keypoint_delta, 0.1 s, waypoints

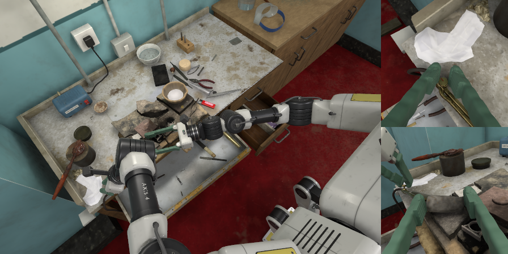R -186 749 337, -97 11 -21, -21 2 98, 58. L -336 771 180, -58 82 -5, 6 9 99, 13. Camera 808, -3 88 48, 100 4 0

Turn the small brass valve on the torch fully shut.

R500501500498498509502498490 L498499485508500527501505538
